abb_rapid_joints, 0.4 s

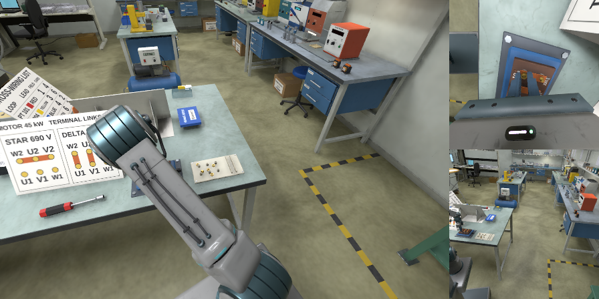R joints -25 49 -24 82 23 52 80, 653 103 71, 1 0 -100, 100 8 1, 12. Torso joints 555. Base. Camera -5 108 722, 63 -38 -68, -51 -86 0
MoveAbsJ [-24.9,49.4,-24.2,82.3,23.1,52.5,79.5], vmax, fine, tool0;
g_MoveTo 12.2;
Set_torso [555.0];
Set_base [0.0,0.0,0.0];

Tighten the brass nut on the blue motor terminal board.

MoveAbsJ [-30.9,52.4,-34.6,81.8,33.0,56.0,115.1], vmax, fine, tool0;
g_MoveTo 7.4;
Set_base [0.1,0.0,0.0];
